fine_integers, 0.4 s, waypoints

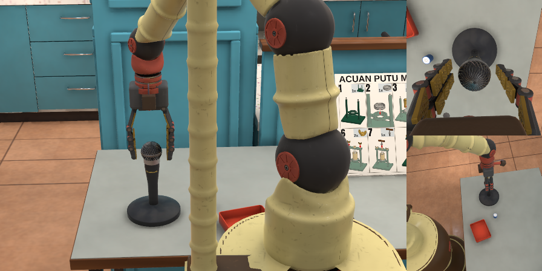R 470 320 182, -1 0 -100, -7 100 0, 75. Camera -925 199 855, 91 -1 -41, -1 -100 0
46994,32007,18233,1122,-31343,57,7455

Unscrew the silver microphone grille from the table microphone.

47208,31906,18186,-11894,-28994,42,7458
